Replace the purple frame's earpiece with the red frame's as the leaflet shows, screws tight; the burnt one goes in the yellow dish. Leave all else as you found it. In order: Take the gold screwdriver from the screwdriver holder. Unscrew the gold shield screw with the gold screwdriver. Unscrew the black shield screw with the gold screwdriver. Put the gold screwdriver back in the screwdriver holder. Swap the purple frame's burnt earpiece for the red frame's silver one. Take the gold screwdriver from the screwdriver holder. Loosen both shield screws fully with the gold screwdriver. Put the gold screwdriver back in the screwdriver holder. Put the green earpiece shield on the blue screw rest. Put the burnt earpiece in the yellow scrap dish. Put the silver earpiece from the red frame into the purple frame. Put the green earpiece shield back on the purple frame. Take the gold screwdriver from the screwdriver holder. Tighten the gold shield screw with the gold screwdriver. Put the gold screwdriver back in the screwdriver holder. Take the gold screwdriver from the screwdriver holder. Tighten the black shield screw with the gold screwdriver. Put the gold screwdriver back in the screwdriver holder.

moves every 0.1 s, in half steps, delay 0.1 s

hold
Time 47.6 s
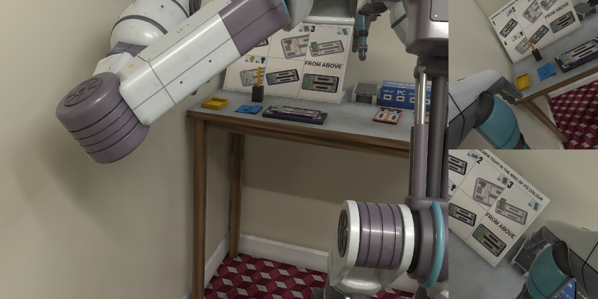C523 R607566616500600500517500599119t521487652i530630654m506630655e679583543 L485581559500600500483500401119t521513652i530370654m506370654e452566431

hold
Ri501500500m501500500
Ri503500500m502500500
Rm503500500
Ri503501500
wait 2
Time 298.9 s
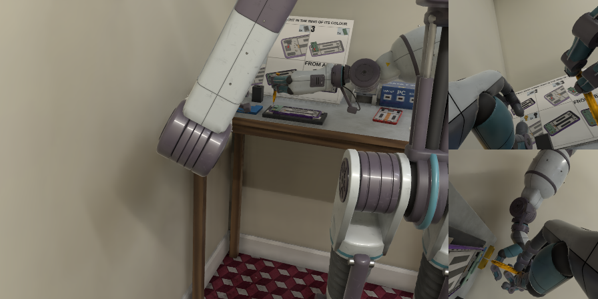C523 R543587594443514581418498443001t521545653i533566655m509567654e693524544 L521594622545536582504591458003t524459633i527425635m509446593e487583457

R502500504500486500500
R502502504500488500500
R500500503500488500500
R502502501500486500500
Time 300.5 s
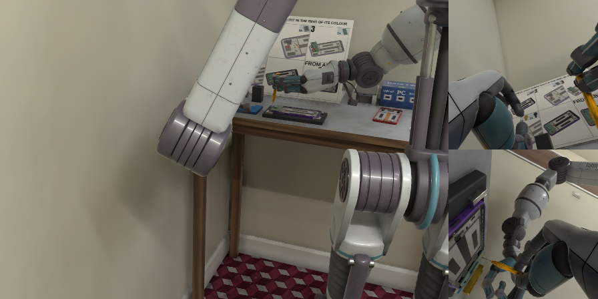C523 R544588595417514553446498416001t521545653i533566655m509567654e678498558 L521594621545536582504591458003t524459633i527425635m509446593e487583457

R500500503500488500500e488500504
R502500504500486500500e488498504
R501500506500486500500
R501500506500488500500
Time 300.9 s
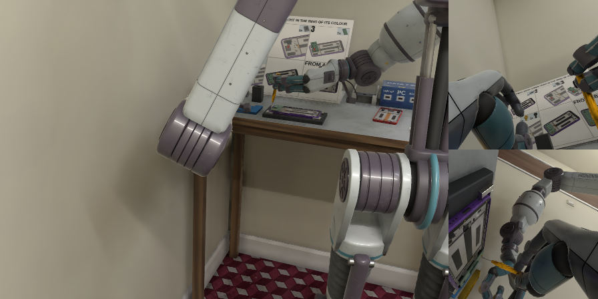C523 R544588595412514545454498411001t521545653i533566655m509567654e676498559 L521594621545536582504591458003t524459633i527425635m509446593e487583457

R499500504500488500500
R500502503500488500500
R500500503500486500500
R500500503500486500500
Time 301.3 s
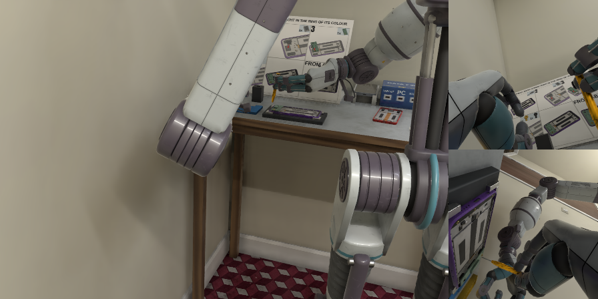C523 R544587596408514536463498407001t521545653i533566655m509567654e671496561 L521594622545536582504591458003t524459633i527425635m509446593e487583457

R500500503500488500500
R500500503500488500500
R501500506500488500500
R499502504500488500500
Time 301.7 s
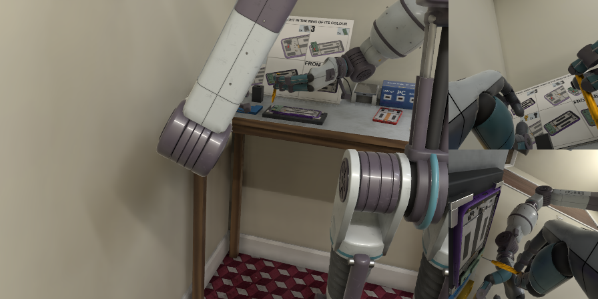C523 R544587596405514527472498404001t522545653i533566655m509567654e665495562 L521594621545536582504591458003t524459633i527425635m509446593e487583457

R499502502500488500500
R499500504500488500500
R499500504500486500500
R499502504500486500500
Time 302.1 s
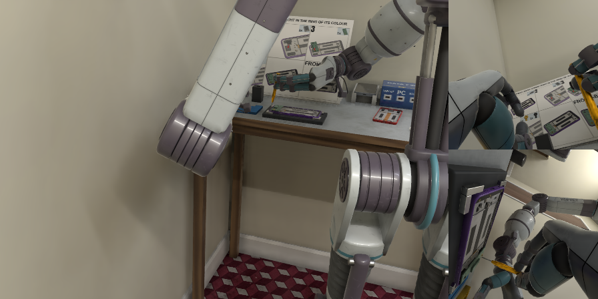C523 R544587597403514518481498402001t521545653i533566655m509567654e660496563 L521594621545536582504591458003t524459633i527425635m509446593e487583457

R499500504500488500500e481512499
R498500503500488500500
R500500503502488501500e485518497
R500502503502488501500
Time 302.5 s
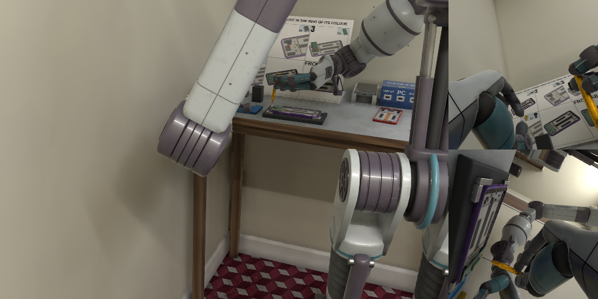C523 R544588597401514508491498400001t522545653i533566655m509567654e655498563 L521594622545536582504591458003t524459633i527425635m509446593e487583457

R500502503500490500500e491522496
R498500503500492500500
R500500503500494500500t501511497m500496498e500518497
hold
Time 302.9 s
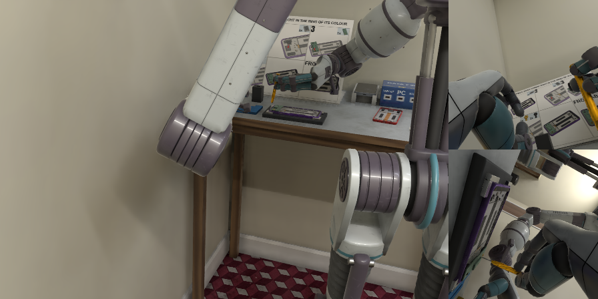C523 R544588597401513501499498400001t521545653i533566655m509567654e652503562 L521594622545536582504591458003t524459633i527425635m509446593e487583457

R500502500
hold
hold
R498496499
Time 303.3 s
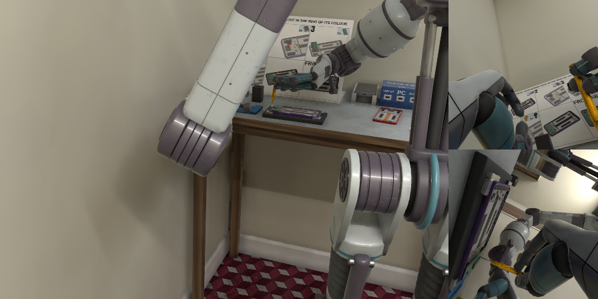C523 R544588597401513500499498400001t521545653i533566655m509567654e652503562 L521594622545536582504591458003t524459633i527425635m509446593e487583457

R498492499e511498498
R501492498499500494500
R502494497499500492500
R501496498500500493500
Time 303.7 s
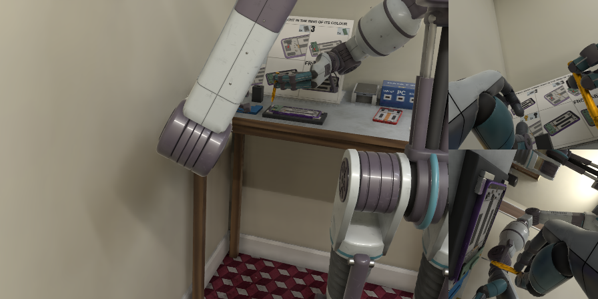C523 R544587597401516501499498400001t521545653i533566655m509567654e654502562 L521594621545536582504591458003t524459633i527425635m509446593e487583457

R498502499500500493500
hold
R500502500
R502504501
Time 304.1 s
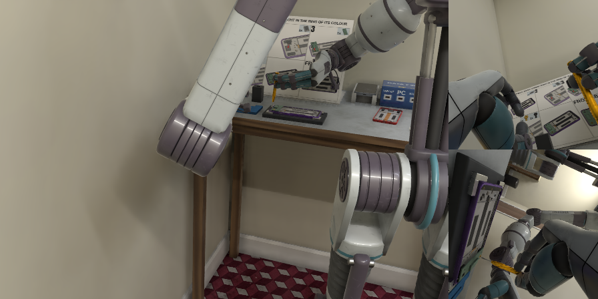C523 R544587597402520501499498400001t521545653i533566655m509567654e654499563 L521594621545536582504591458003t524459633i527425635m509446593e487583457

R500504500
hold
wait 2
R500502500
R500504500
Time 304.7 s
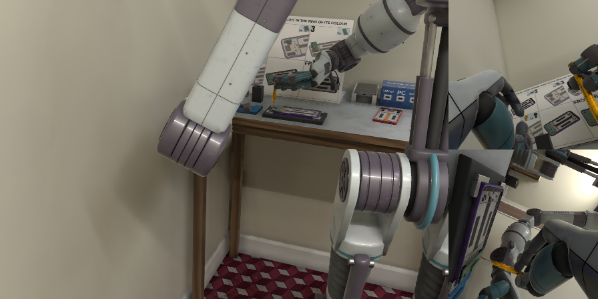C523 R544587597402520501499498400001t521545653i533566655m509567654e653500563 L521594621545536582504591458003t524459633i527425635m509446593e487583457

hold
R497504500
R497504500500500503500
R497504500
hold
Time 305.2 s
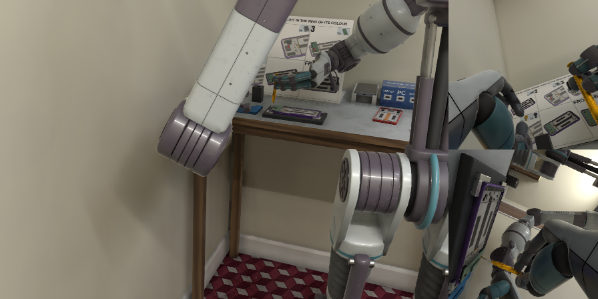C523 R544588597402519500499498400001t521545653i533566655m509568654e653501562 L521594621545536582504591458003t524459633i527425635m509446593e487583457

hold
R497502500e504510498
hold
R497504500499500502500
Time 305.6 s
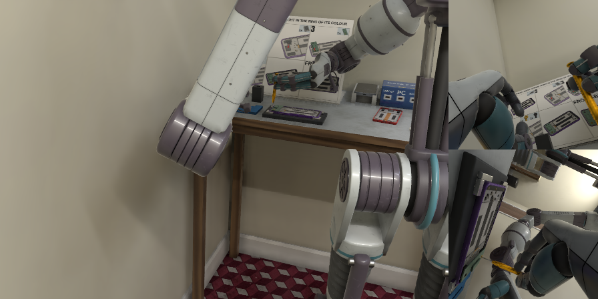C523 R544588597402518500499498400001t520545653i533566655m509568654e654502562 L521594621545536582504591458003t524459633i527425635m509446593e487583457

hold
hold
R499502502502502501500
R497502500
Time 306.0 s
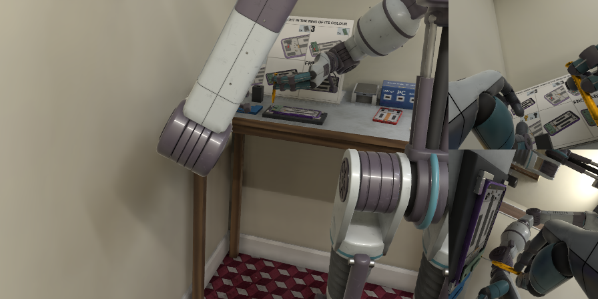C523 R543588597402517500499497400001t520545653i533566655m509568654e653503562 L521594621545536582504591458003t524459633i527425635m509446593e487583457

R497502500500500503500
hold
hold
R497502500
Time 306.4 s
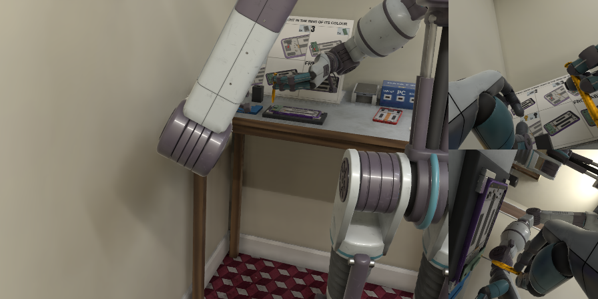C523 R543588597401516501499498400001t520545653i533566655m509568654e654503562 L521594621545536582504591458003t524459633i527425635m509446593e487583457

R497504500t504511496m499495498
R497502500
R497502500500500503500
hold
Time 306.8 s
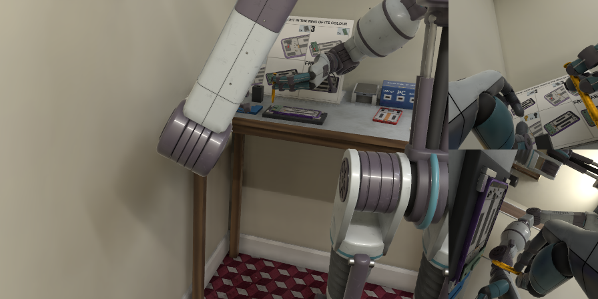C523 R543588596401516501499498400001t520545653i533566655m508568655e653504562 L521594621545536582504591458003t524459633i527425635m509446593e487583457

R497502500
R496502502
hold
R497502500499500502500
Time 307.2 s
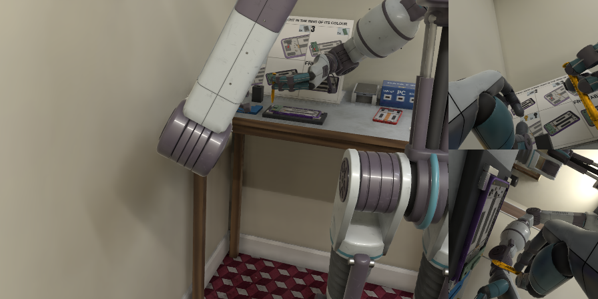C523 R542588597401515500499498400001t521545653i533566655m508568655e653504561 L521594621545536582504591458003t524459633i527425635m509446593e487583457

hold
hold
hold
R499496502
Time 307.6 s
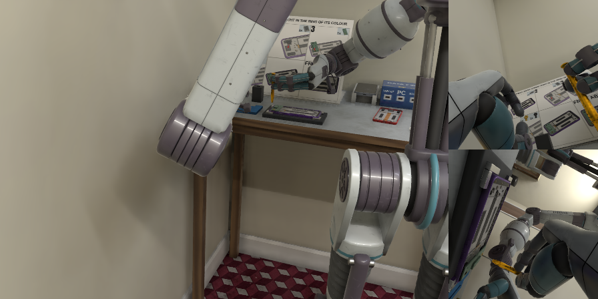C523 R542588597401514500499498400001t521545653i533566655m508568655e653505561 L521594621545536582504591458003t524459633i527425635m509446593e487583457

R499490502500502500500
R500486500503512500500
R503484500504520501500
R504490498503526500500e565486494
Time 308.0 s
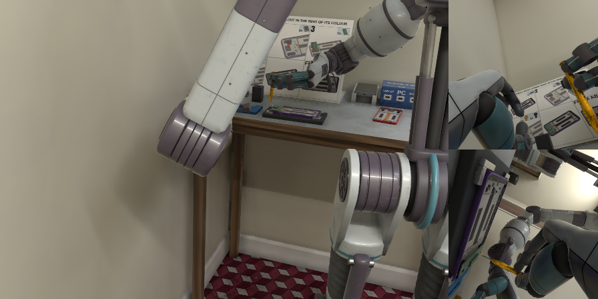C523 R542586597401514504496499400001t522546653i533566655m508567655e655503562 L521594622545536582504591458003t524459633i527425635m509446593e487583457

R502496497500528500500
R501498496499528502500
R499498494500530503500
R499500494500532503500
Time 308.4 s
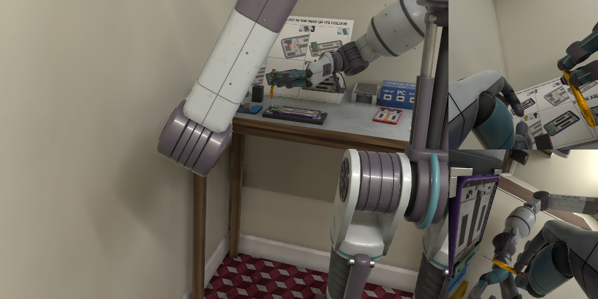C523 R542585597404514524476500403001t522546653i533566655m508567655e668501560 L521594621545536582504591458003t524459633i527425635m509446593e487583457

R501500496500532503500t501510497
R499500494500532503500e552526478
R499500494503528502500e541522480
R501502496502518501500
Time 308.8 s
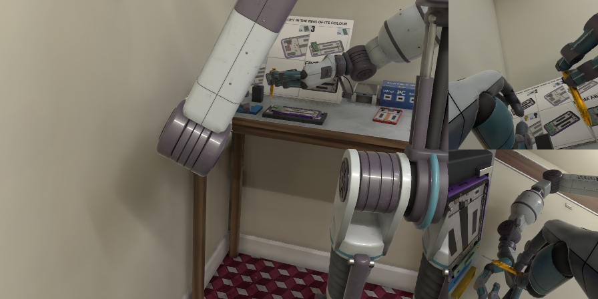C523 R542584597412512546454499411001t521546653i533566655m508567655e680505556 L521594621545536582504591458003t524459633i527425635m509446593e487583457

hold
hold
hold
Re495494504
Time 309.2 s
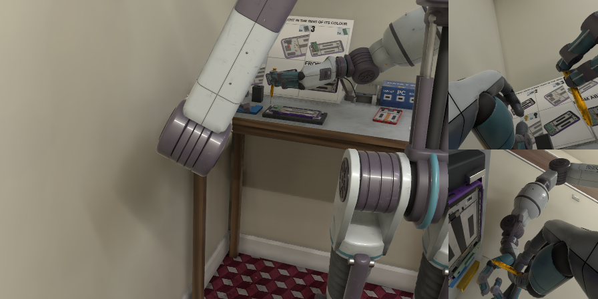C523 R542585597416511553447500415001t521546653i533566655m508567655e683507554 L521594621545536582504591458003t524459633i527425635m509446593e487583457

R500500497e484476513
Re472458522
Re463450525
Re457448523
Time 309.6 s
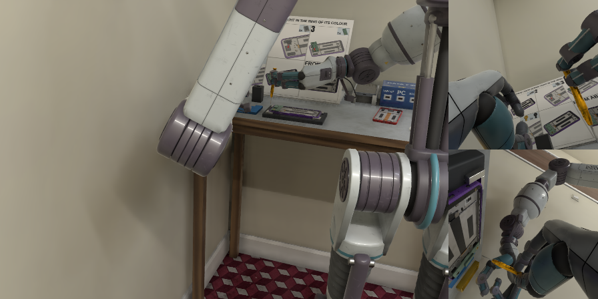C523 R542584597416511553447500415001t521546653i533566655m508567655e681502556 L521594622545536582504591458003t524459633i527425635m509446593e487583457

Re452446523
Re448448522
Re445450520
Re443452516
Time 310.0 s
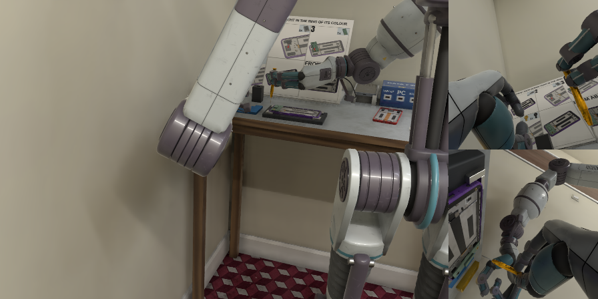C523 R542585597415511552447500415001t521546653i533566655m508567655e671491561 L521594621545536582504591458003t524459633i527425635m509446593e487583457

R499500502e459468510
hold
hold
hold
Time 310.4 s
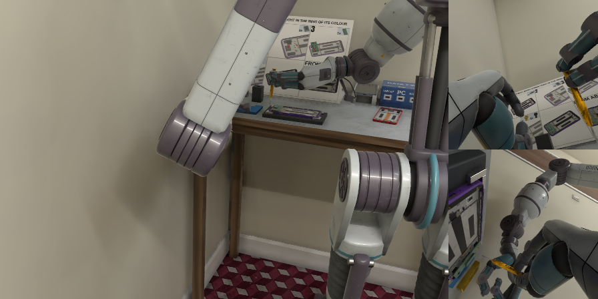C523 R542585597416511552447500415001t521546653i533566655m508567655e662485564 L521594621545536582504591458003t524459633i527425635m509446593e487583457

hold
R500500497500510500500t500510497m500494497e532520493
R498500496502520501500e565544484
R498500496502526501500t501506498i499496498m500498499e579564475
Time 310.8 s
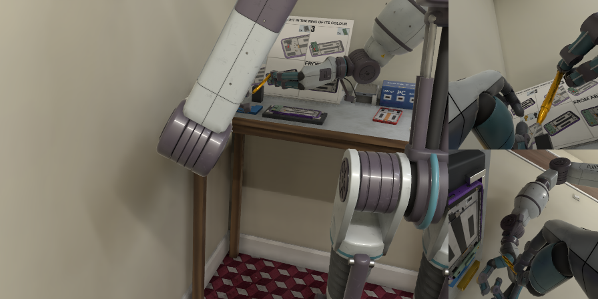C523 R542585597417511555445500417000t522551651i533564654m508564653e665486563 L521594622545536582504591458003t524459633i527425635m509446593e487583457

R500498497500526503500e579574467
R500496497500526503500e577586459
R498500496502526501500e573600451
R497498498500526500500
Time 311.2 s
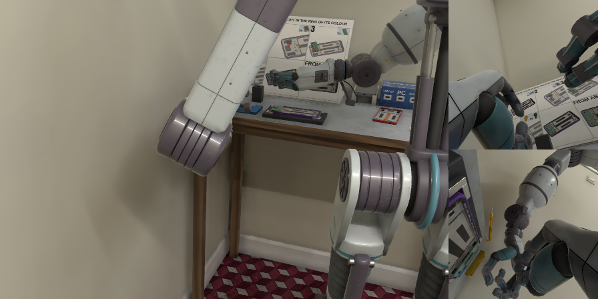C523 R542584597429509570430500429000t522551651i533564654m508563653e681501557 L521594621545536582504591458003t524459633i527425635m509446593e487583457

R498496499500528500500
R497498498502528501500
R498500496500528500500
R498496496500530500500
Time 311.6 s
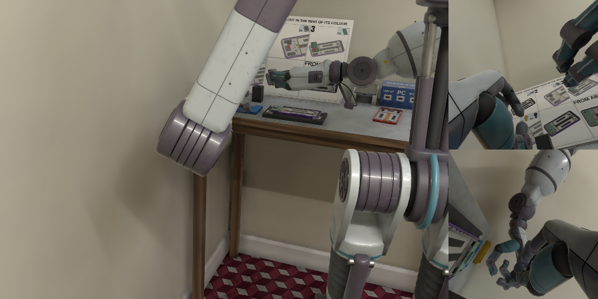C523 R541584598444509583417500444000t522551651i533564654m508563653e691522545 L521594621545536582504591458003t524459633i527425635m509446593e487583457

R497496498500530500500
R497498498500530500500
R497498500498532499500
R502498501498534499500
